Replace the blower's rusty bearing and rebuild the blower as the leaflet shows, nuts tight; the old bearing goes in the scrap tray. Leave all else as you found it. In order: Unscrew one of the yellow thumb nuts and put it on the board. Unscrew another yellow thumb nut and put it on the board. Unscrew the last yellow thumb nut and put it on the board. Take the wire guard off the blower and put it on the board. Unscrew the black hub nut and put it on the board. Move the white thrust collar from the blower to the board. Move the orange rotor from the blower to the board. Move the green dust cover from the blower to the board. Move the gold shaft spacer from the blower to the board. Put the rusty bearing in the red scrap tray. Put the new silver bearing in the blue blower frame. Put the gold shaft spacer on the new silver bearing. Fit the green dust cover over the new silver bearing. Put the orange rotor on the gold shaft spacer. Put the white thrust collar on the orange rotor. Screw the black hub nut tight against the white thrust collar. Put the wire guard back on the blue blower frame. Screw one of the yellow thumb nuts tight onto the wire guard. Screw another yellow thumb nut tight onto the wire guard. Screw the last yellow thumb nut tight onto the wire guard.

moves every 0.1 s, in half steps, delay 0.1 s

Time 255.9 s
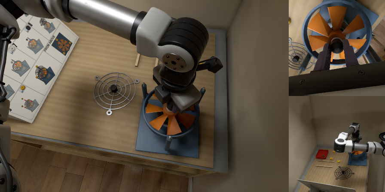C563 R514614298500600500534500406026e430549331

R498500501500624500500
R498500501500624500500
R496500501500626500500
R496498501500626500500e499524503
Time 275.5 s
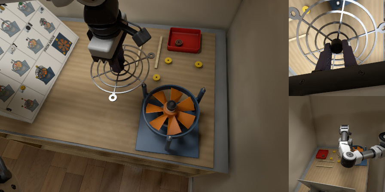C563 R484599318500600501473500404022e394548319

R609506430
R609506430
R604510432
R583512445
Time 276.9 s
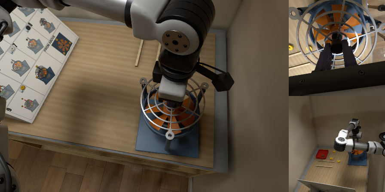C563 R513604298500600500473500404022e429544330

R501512497
R499514498
R500516500
R500516500
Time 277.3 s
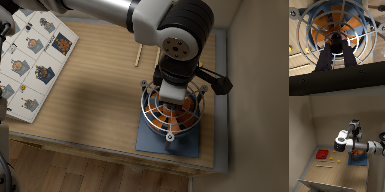C563 R513607298500600500473500404022e429545330

R500510500
hold
R500500500
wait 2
R500500500500500500522
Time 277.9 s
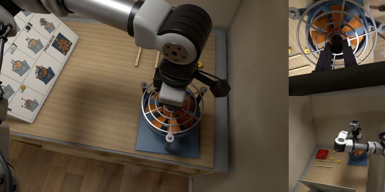C563 R514608298500600500473500404022e429546330

hold
hold
hold
hold
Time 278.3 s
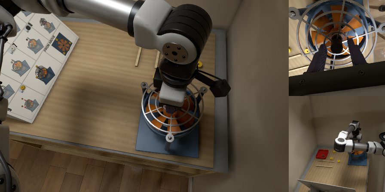C563 R514608298500600500473500404044e429546330

hold
R500488500
R500468500500498500500
R505458509500490500500
R514462523500480500500
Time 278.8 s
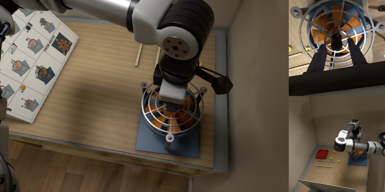C563 R514603298500600500476500403044e429543330

R529480547500468500500
R543500576500454500500e524502502
R553518596500444500500e534512506
R559530600500438500500
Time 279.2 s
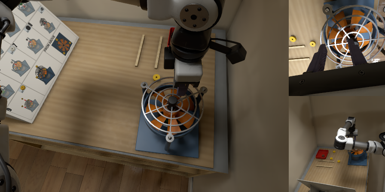C563 R522602312500600500505500400044e433543330

R560538602502436499500
R557544601502436499500
R555552600502436499500
R554558598502436499500
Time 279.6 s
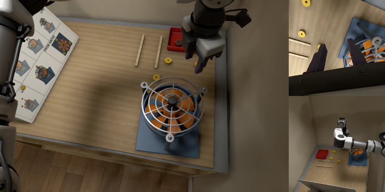C563 R533611332500600500548500412044e443547331

R553568594502436499500
R551578588502436499500
R543590576502438499500
R532596559502442499500
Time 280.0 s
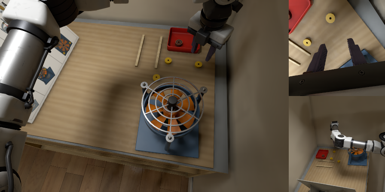C563 R544628351499600500584501446044e456556330

R521590537501450497500
R510572518501462497500
R502546506502476499500
R500522500
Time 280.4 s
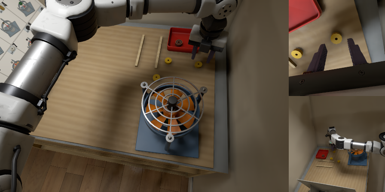C563 R546640355500600500594500466044e461564330

R502506499
hold
hold
R498516501
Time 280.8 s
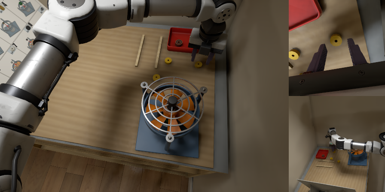C563 R546641355500600500594500467044e461564330

R499532503
R498538501
R500532500
R499518498
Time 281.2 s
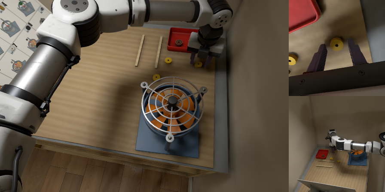C563 R546647355500600500594500467044e462568329

hold
R500500500
R500500500500500500460
R500500500500500500460
R500500500500500500460
hold
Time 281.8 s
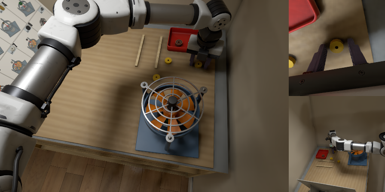C563 R546648355500600500594500467030e462568329

R500500500500500500470
hold
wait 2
R500472500500492500500
R501442497500484500500
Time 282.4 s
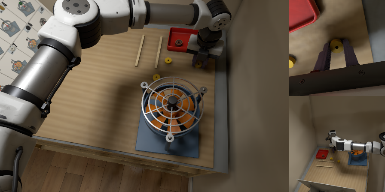C563 R546648355500600500595500467026e461567330

R500408487500468500500
R494392470500456500500
R487386449500448500500
R483392430498448501500
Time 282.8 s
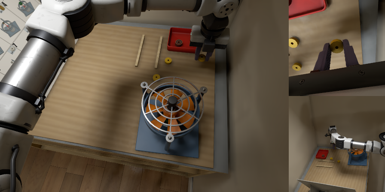C563 R545629351500600501600500491026e457555330

R479404412498446501500
R478416402498446501500
R476430392498446501500e472446492
R476440386498448501500e478452491
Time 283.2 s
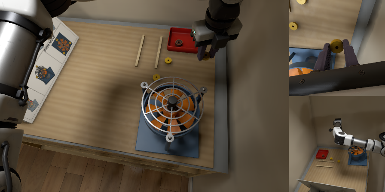C563 R541610333500600501596500529026e450542329

R478454385498450501500
R479468393498452501500
R484490421498464501500
R490508451498476501500
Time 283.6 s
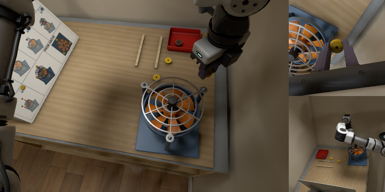C563 R536602311500600501581499559026e448534327

R497512478498488501500
R499506492
hold
hold
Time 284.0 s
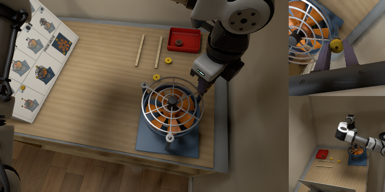C563 R535603307500600500576500565026e448533327

hold
R500502500
R498504501
R498508501
R498512501
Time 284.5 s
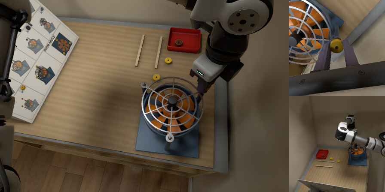C563 R535604307500600500576500565026e448534327

R499514498
R499514498
R500510500
R500510500
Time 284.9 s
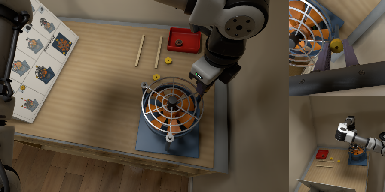C563 R535607307500600500576500565026e448535327

hold
hold
R498502501501548502500
R498502501501596502500
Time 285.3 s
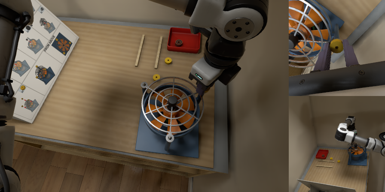C563 R535607307500600500588500548026e448536327

R498502501500622500500
R498502501500624500500
R498502501501626502500
R498502501500626500500
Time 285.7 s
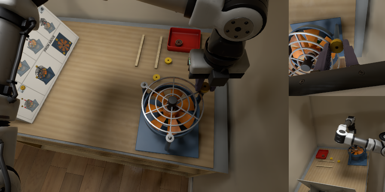C563 R535607307500600500597500475026e448541329

R498502501500626500500e503534508
R498502501501626502500
R499502503500626500500
R501502502500626500500
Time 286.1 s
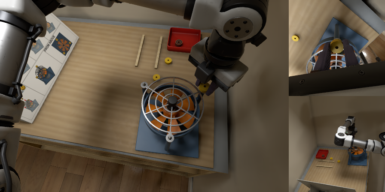C563 R535607307500600500543500410026e448547330

R500502500500624500500
R500502500500624500500
R500502500502626499500
R499502498500626500500
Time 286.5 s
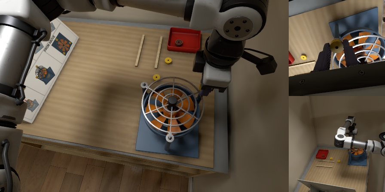C563 R535607307500600500459500409026e448551331

R499502498500626500500
R500502500500626500500
R500502500500626500500
R500502500500626500500e499520503
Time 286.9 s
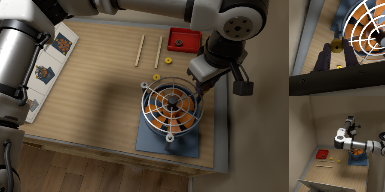C563 R535607307500600500404500473026e448554331

R499502498500626500500
R499502498500624500500
R499502498500624500500
R497502499500626500500
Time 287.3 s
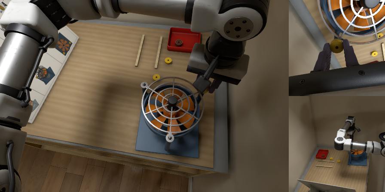C563 R535607307500600500417500555026e449557332

R497500499500626500500
R497500499500618500514
R497500499500578500509
hold
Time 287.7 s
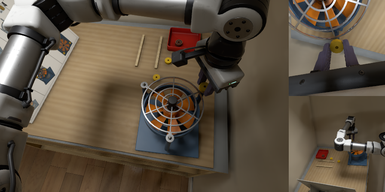C563 R535607307500600500478500597026e449558332

R497500499500506500500
R498500501
hold
R501500502500492500500
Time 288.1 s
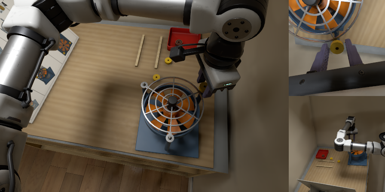C563 R535607307500600500480500598035e449558332

R500500500500452500500e498502501
R500500500500406500500
R500500500500382500500
R500500500500376500500
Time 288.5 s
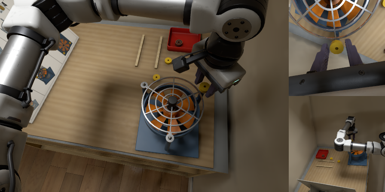C563 R535607307500600500433500574035e449557332

R500500500500376500500
R500500500500374500500e500496500
R500500500500376500500
R502502499499376498500
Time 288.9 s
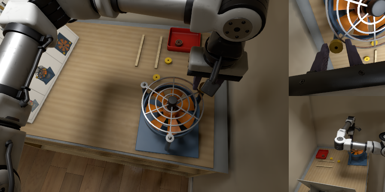C563 R535607307500600500400500497035e449556332

R500502500499376498500
R500500500500374500500
R500500500500376500500
R502500499500376500500
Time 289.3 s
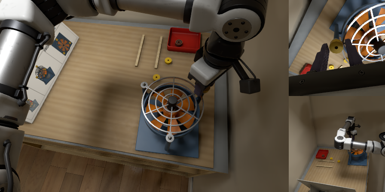C563 R535607307500600501438501421035e448552331

R499500498500376500500
R500498500500376500500
R500500500500376500500
R500500500500374500500
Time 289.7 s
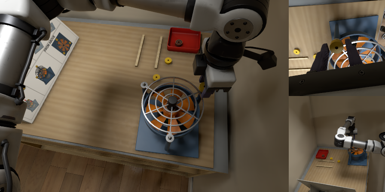C563 R535607307500600501520501402035e448548331

R500500500499374498500e497484497
R501498502500376500500
R498500501500376500500
R500498500500376500500
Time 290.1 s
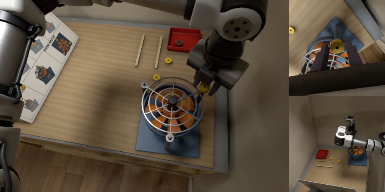C563 R535607307499600500588500453035e448544330

R499500498500376500500
R502500499500376500500
R500500500500376500500e502476493
R500500500500384500465
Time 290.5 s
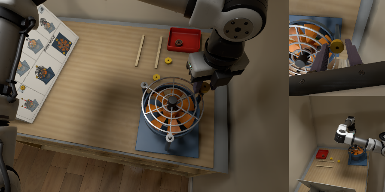C563 R535607307500600500593500537035e448538328

R499500498500424500500
R500500500500468500500
hold
hold
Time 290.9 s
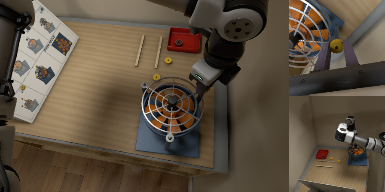C563 R535607307500600500575500566026e448536328

hold
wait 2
R498500501500548500500
R498500501501598502500
R498500501501624502500
